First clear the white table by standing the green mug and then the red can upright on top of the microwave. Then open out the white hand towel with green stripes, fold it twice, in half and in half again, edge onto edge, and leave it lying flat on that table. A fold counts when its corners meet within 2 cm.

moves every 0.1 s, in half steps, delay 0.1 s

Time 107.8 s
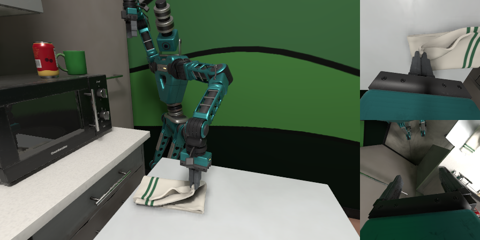C518 R438479544500600500545500411094e439450614 L516614399499600499408499539006e542524458

L508540479501464498500
L506542482500470500500
L504540488500478500500
L502524494498488499500
L501508498
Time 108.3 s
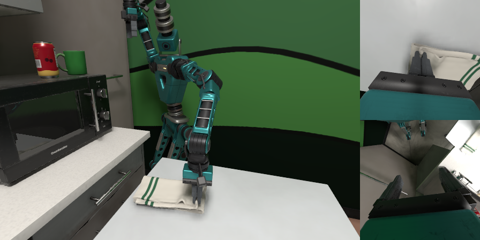C518 R438479544500600500545500411094e439450614 L517624395500600500401500516006e533529455

hold
hold
L506492499
L514484498502500501500
L521488498
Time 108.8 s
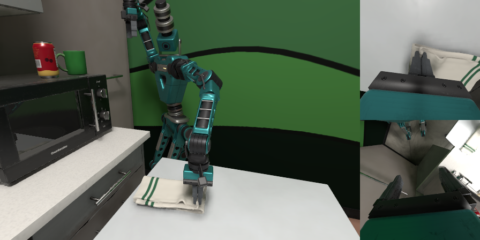C518 R438479544500600500545500411094e439450614 L518623395500600500401500515006e533529455

L521496498
L521504498
L520508497
L511506498
hold
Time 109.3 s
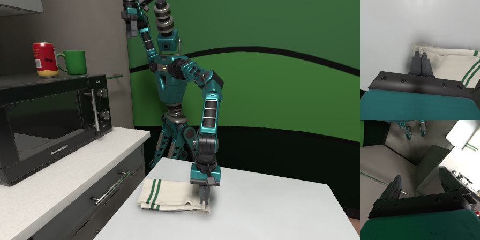C518 R438479544500600500545500411094e439450614 L524623394499600500401499515006e534530456

hold
L500500500500500500523
hold
hold
hold
hold
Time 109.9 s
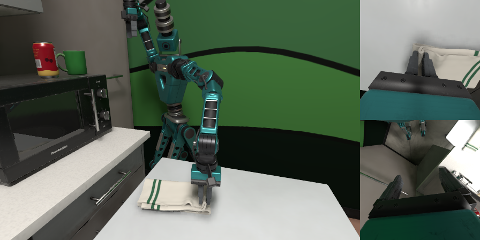C518 R438479544500600500545500411094e439450614 L524623394499600500401499515020e534530456

hold
hold
hold
L508480499
L513460499500500500494
L499444502500506500500
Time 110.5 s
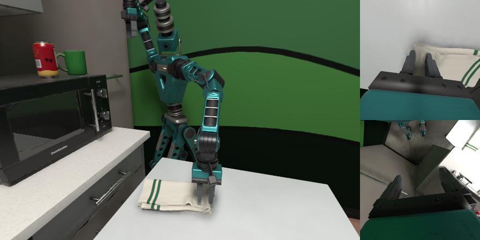C518 R438479544500600500545500411094e439450614 L525620394500600500401500515029e535529456

L476440505500516500500
L460458508500536500500
L446482510500556500500
L436496513500564500500
L431500514500566500500
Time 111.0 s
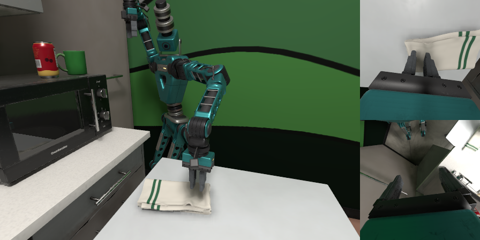C518 R438479544500600500545500411094e439450614 L514610396500600500414500552023e541524458

L429502513500566500500
L429502513500566500500
L431502514500566500500
L431502514500564500500
L431502514500564500500
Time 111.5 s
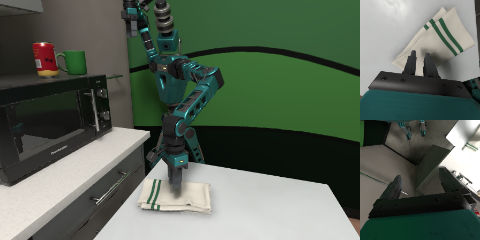C518 R438479544500600500545500411094e439450614 L494610400500600500462500592023e534526455

L431502514500564500500e464502489
L435506512500564500500e458502490
L443510508500558500500
L465528507500534500500
L485538504500512500500
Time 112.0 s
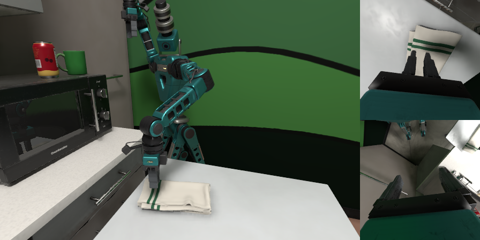C518 R438479544500600500545500411094e439450613 L479612402500600500512500599023e525527453

L496528502
hold
hold
hold
L496516499
L493534500
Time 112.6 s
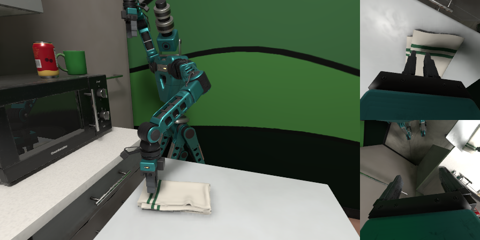C518 R438479544500600500545500411094e439450614 L478617403500600500514500599023e521530453

L494538501
L498534499
L500530500
L500526500
L500516500
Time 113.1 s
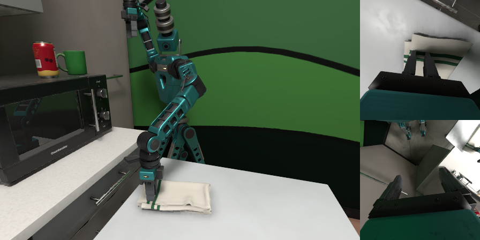C518 R438479544500600500545500411094e439450614 L477626403500600500514500599023e516534453

hold
hold
hold
L500502500500500500490
hold
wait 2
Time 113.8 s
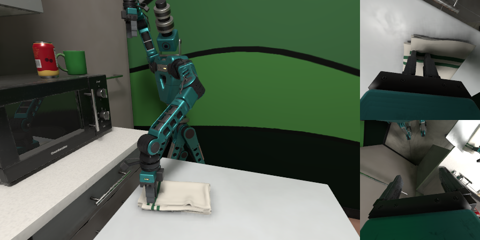C518 R438479544500600500545500411094e439450614 L477628403500600500513500599018e516535453

L500502500500500500497
hold
hold
hold
L500502500500500500494
L500502500500500500494
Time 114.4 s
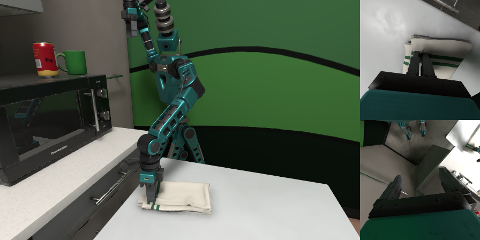C518 R438479544500600500545500411094e439450614 L477628403500600500513500599011e516535453

hold
hold
hold
L502502501500500500490
hold
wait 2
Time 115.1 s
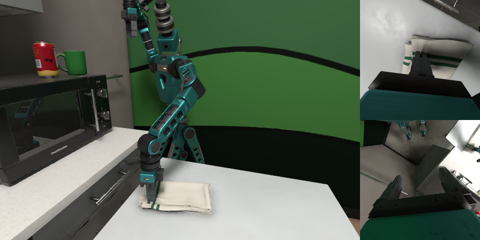C518 R438479544500600500545500411094e439450614 L477628403499600499513501599004e516535453

hold
L502492501
L506476505
L510464507
L511458505
L508458506
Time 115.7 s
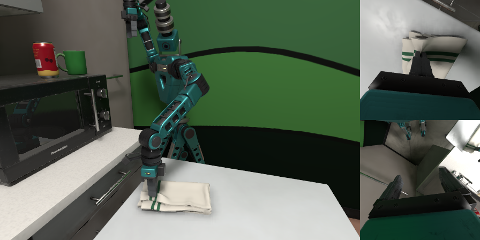C518 R438479544500600500545500411094e439450614 L479621404500600499513501599004e522531453

L506462505
L505474504501500498500
L503488502
hold
hold
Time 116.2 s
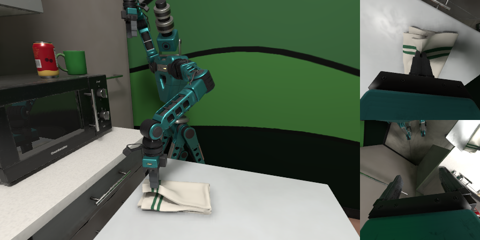C518 R438479544500600500545500411094e439450614 L480615405500600500513500599004e525528453

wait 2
L503516492
L508532486
L508536486
L505532489
L503530492
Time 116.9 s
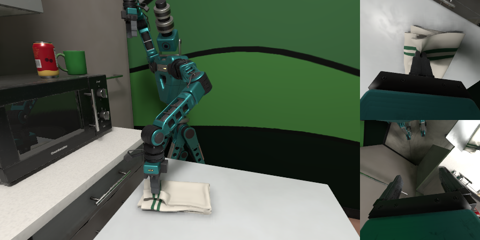C518 R438479544500600500545500411094e439450614 L481620403500600500513500599004e522531453

L499528494500500500522
L500516497
hold
hold
hold
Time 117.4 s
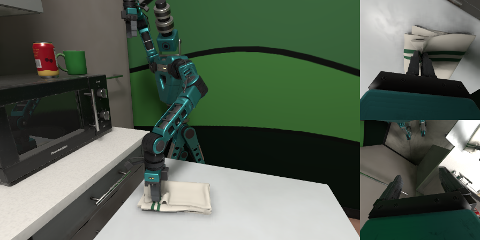C518 R438479544500600500545500411094e439450614 L481626401500600500513500599021e519534453

hold
hold
hold
L497492490500500500508
L497478483
L497460490
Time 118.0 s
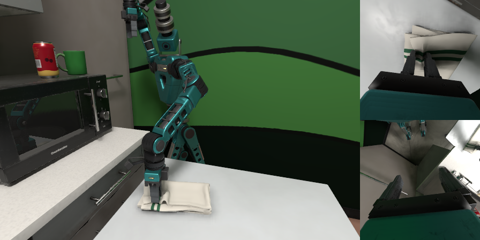C518 R438479544500600500545500411094e439450614 L481625400500600500513500599026e518534453

L497450498
L489470502
L483498503
L486508502
hold
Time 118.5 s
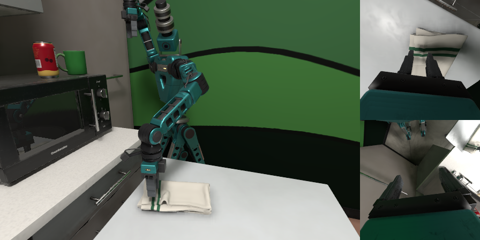C518 R438479544500600500545500411094e439450614 L479617399500600500513500599034e519531453

hold
hold
L498516506e496500499
L493532513e492506501
L492534511e487512501
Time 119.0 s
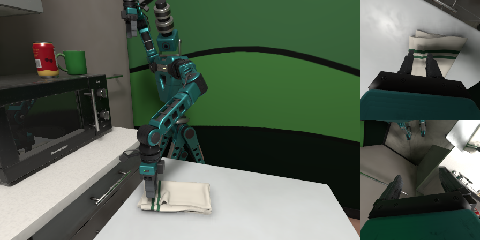C518 R438480544500600500545500411094e439450613 L478620401500600500513500599034e517532453

L498532506e489514502
L502530501e486512502
L500526500
L497516500
hold
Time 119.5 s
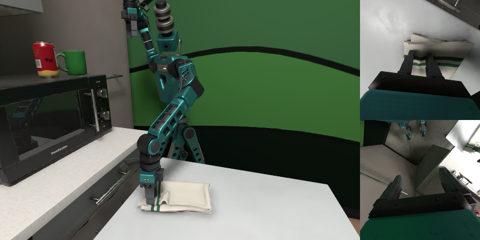C518 R438479544500600500545500411094e439450613 L477628402500600500513500599034e514535453

hold
L500502500500500500490
L500502500500500500490
L499502502500500500490
L500502500500500500490
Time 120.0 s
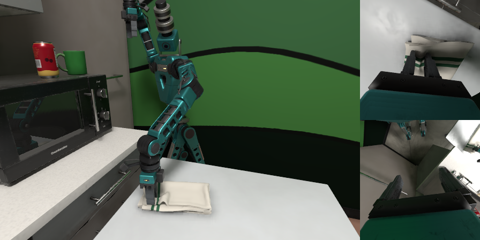C518 R438479544500600500545500411094e439450614 L477628402500600500513500599025e514535453

L500502500
hold
hold
hold
L500504500500502500491
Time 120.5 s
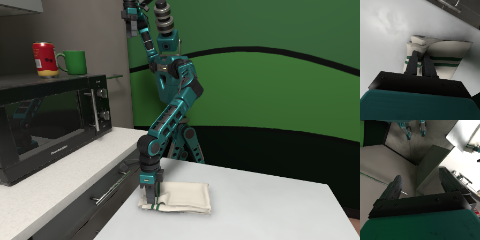C518 R438479544500600500545500411094e439450614 L477628402500600500513500599018e514535453

L500504500500502500491
L500502500500500500494
L500502500500500500494
L500504500500500500494
L502504501500500500495
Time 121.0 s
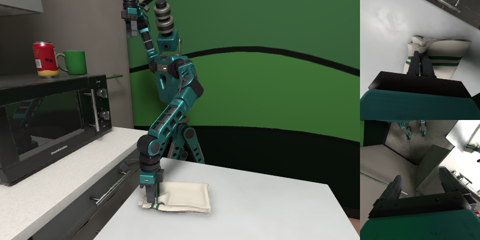C518 R438479544500600500545500411094e439450613 L477628402500600500514500599010e514535453

L499496504502500501495
L499482509502500501495
L498470513
L498464513
L496464512
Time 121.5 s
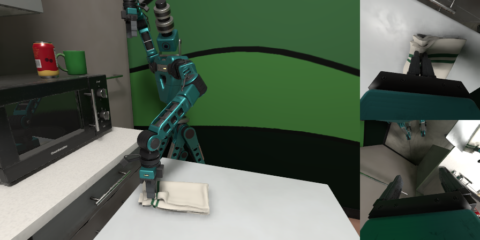C518 R438479544500600500545500411094e439450613 L477622404500600500514500599009e519531453

L495466514
L495468514
L497468510
L500478507
L499490504
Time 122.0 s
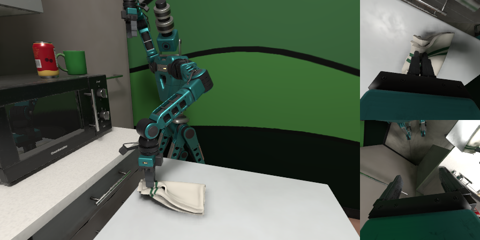C518 R438479544500600500545500411094e439450613 L476614407499600500514500599009e524527453

hold
hold
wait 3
L494518498
L488536496
L485540497
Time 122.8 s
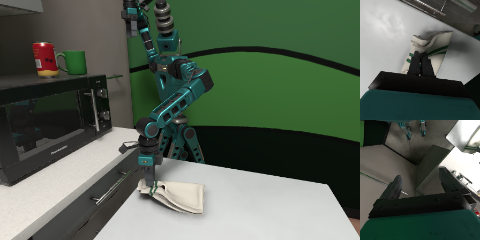C518 R438479544500600500545500411094e439450614 L475615407499600500514500599009e523528453

L486536495
L491532496
L494528495500502500527
L495516496
hold
